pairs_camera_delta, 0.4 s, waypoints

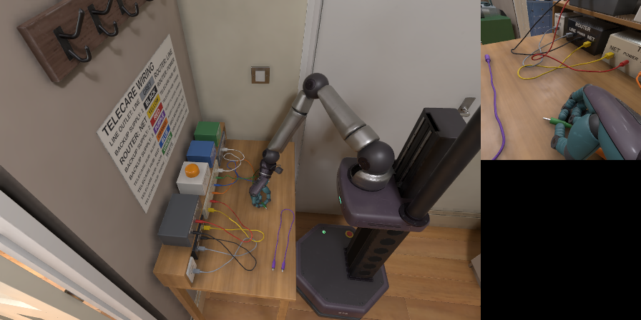R 106 212 1225, 30 90 31, -88 38 -28, 0, tips 18 34 106, 19 55 108, 6 44 73, -10 40 65, -22 39 59. Base. Camera 1845, -6 -68 -73

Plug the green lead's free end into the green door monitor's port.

grip=+1 thumb thumb_x=+0 thumb_y=+3 thumb_z=-1 index index_x=+1 index_y=-4 index_z=-1 middle middle_x=+0 middle_y=+0 middle_z=-5 ring ring_x=+0 ring_y=+0 ring_z=-4 little little_x=+1 little_y=+1 little_z=-4 | base forward=+0 left=+0 turn_left=+0.0
